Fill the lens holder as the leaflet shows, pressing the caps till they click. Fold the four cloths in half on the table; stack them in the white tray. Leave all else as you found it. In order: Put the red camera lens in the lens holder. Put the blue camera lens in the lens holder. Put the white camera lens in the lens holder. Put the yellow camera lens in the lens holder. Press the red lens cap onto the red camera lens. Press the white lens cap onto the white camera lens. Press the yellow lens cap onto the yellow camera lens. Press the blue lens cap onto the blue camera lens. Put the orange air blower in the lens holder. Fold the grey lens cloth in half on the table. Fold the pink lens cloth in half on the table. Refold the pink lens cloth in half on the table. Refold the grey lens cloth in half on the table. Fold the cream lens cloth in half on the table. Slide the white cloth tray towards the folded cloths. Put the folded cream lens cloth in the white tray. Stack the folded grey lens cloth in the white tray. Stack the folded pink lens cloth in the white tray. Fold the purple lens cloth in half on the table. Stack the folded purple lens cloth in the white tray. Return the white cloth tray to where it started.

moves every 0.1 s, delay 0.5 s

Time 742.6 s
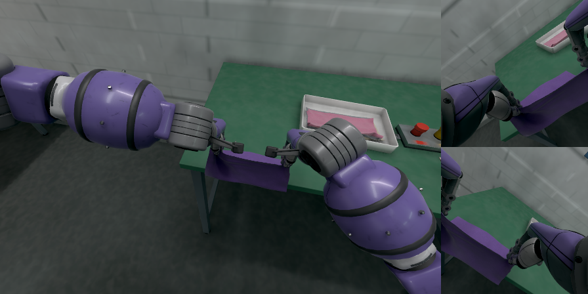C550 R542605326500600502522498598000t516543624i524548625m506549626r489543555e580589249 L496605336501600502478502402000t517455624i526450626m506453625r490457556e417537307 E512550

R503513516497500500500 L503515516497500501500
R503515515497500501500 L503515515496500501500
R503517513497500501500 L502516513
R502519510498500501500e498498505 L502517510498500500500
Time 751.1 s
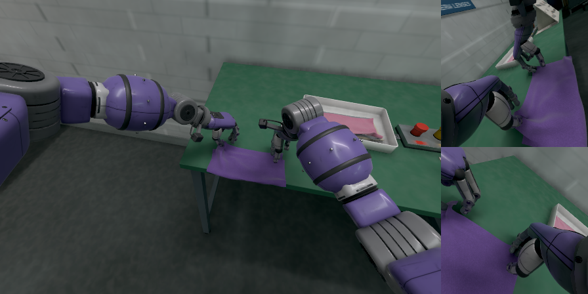C550 R543628348494596474521527594020t515529624i524564626m506565625r490540566e567583267 L503625361513599506410514458020t515471624i524435625m506435626r490460566e424548307 E512550

Ri500502500
L500500500
R500502499
hold
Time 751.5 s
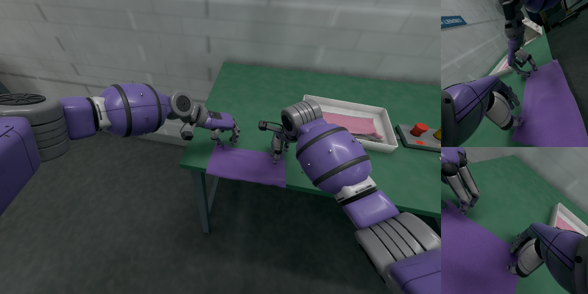C550 R544630348494596474521527594020t515529624i524563625m506564625r490540566e567583267 L504625360519598505405519476020t515471624i524435625m506435626r490460566e424556305 E512550

Ri500503501
L499500501
L497500501
L496501501500501501500
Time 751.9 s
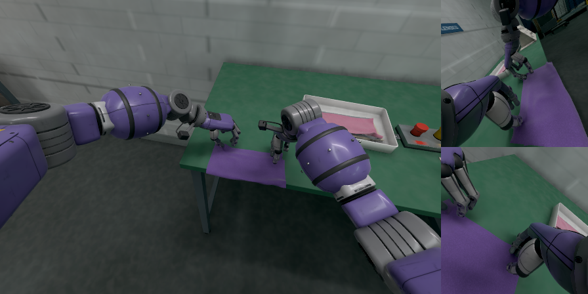C550 R543630348494596473521527594019t515529624i524563625m506564625r490540566e567583267 L504625359521598504404521480020t515471624i524435625m506435626r490460566e424557304 E512550

L496501500
Ri501503501 L496500500
Ri501504501 L496500500
L496500500
L495500500
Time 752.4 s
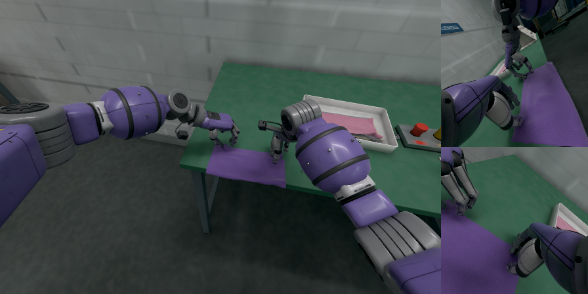C550 R543630348494596474521527594019t515529624i523563625m506564625r490540566e567583267 L503625360520598504404521480020t515471624i524435625m506435625r490460566e424557304 E512550

L496500500
hold
Rm500501501
Ri501505502
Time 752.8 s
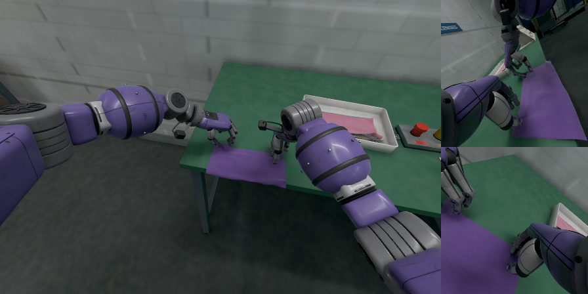C550 R543630348494596474521527594020t515529624i524563625m506564625r490540566e567583267 L501625360520598504404520481020t515471624i524435625m506435625r490460566e423557304 E512550

hold
R500500499 L499499499500496500500
R500495498i501505501m499501500 L499496497500489500500e486486500
R500491497 L498492494500485500500e483476502
R500488498i500501499m500500499 L497490493500484500500
R500490499i499497499 L498492494500488500500
